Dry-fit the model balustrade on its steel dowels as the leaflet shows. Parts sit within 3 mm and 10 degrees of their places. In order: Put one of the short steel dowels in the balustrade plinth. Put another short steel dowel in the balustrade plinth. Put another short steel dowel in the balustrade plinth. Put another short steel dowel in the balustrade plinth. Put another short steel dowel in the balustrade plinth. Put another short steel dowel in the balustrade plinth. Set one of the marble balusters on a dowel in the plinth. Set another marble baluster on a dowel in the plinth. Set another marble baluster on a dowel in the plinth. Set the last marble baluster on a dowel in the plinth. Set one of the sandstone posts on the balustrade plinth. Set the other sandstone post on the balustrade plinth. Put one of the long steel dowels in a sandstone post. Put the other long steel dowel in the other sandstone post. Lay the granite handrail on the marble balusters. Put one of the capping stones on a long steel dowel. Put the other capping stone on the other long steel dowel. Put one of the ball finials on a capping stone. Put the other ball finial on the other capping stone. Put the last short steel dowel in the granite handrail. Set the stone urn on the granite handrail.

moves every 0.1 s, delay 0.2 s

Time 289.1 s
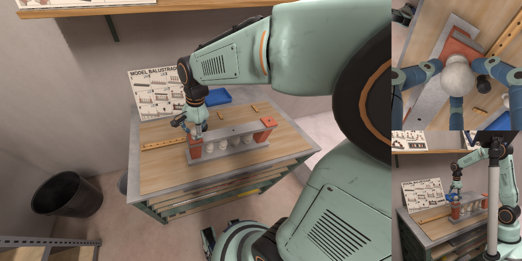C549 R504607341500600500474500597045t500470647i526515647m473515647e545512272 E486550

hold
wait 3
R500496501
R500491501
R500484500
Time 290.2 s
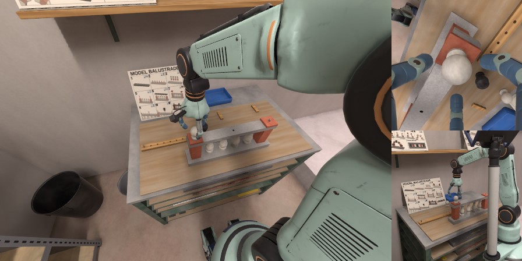C549 R504601341500600500474500597064t500460647i534520647m465520647e546511270 E486550

R503496545
R503503549
R505509548
R506517546
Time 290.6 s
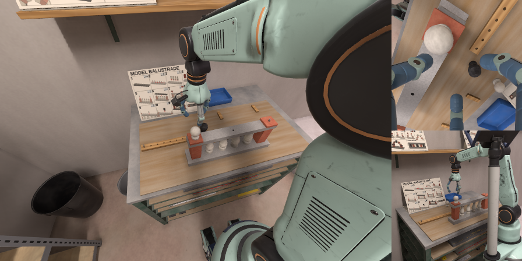C549 R505595354500600500474500597064t500460647i534520647m465520647e543514279 E486550

R506524544
R505528543501501500500
R504529543
R503530543
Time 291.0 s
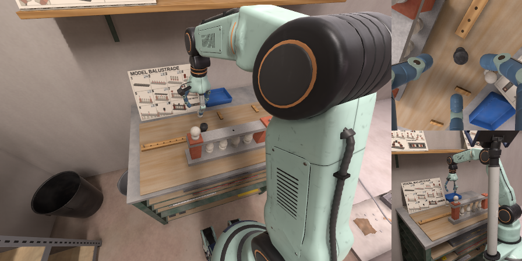C549 R508603376500600499474501597064t500460647i534520647m465520647e537525299 E486550

R503529542
R503529542
R503530542501501500500
R503530542
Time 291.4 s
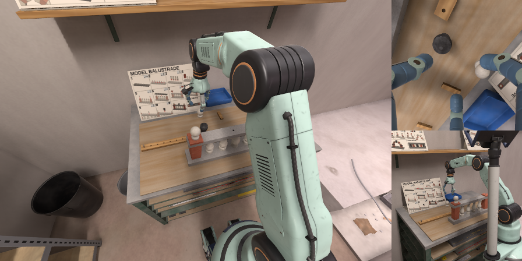C549 R509614393500600499475501597064t500460647i534520647m465520647e535536312 E486550

R504531541
R503535535
R501538526
R501536516
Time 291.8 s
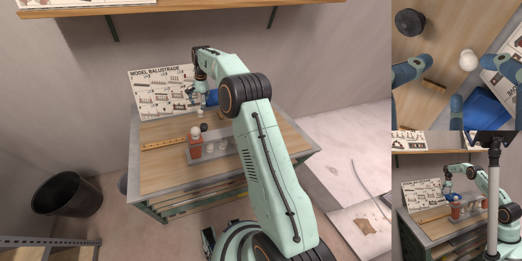C549 R511629412500600499476501597064t500460647i534520647m465520647e533563331 E486550

R500532509
R500526503
R500522501
R500516500
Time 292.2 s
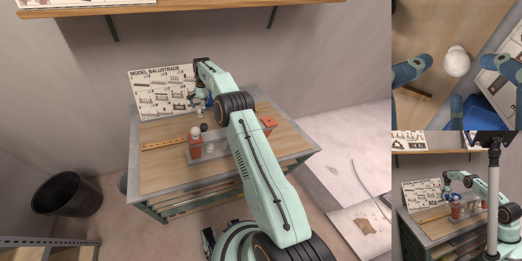C549 R511644419500600499476501597064t500460647i534520647m465520647e533574335 E486550

R500512500
R500506499
hold
hold
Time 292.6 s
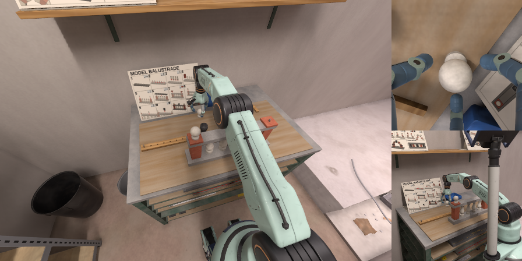C549 R511650419500600500476500597064t500460647i534520647m465520647e533575335 E486550

R500500500
Rt500506500i495497500m505498500
R501500499
Rt500506500m505497500
R501499499t500506500i495497500m504497500
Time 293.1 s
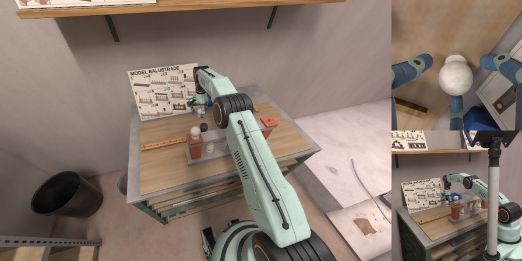C549 R511651418500600500476500597060t500462647i532519647m467519647e533575335 E486550

Rt500506500i495497500m504497500
Rt500506500m505497500
Rt500506500i495497500m505497500
Rt500506500i495497500m505497500
